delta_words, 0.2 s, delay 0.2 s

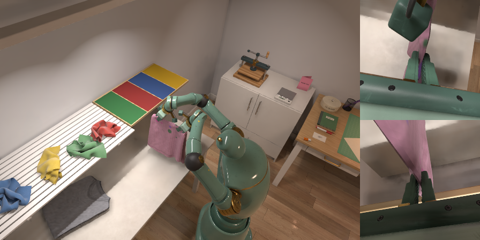R -44 1153 1164, -36 90 25, -58 0 -82, 7. L 85 1147 1076, -47 82 33, 58 1 81, 8. Base. Camera 2302, 5 70 71, 100 -8 0

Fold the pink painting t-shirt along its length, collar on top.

R right 6 up 6 near 4 tipnear 5 tipright 8 close 3 L right 6 up 6 near 6 tipright 1 close 1 B500500500
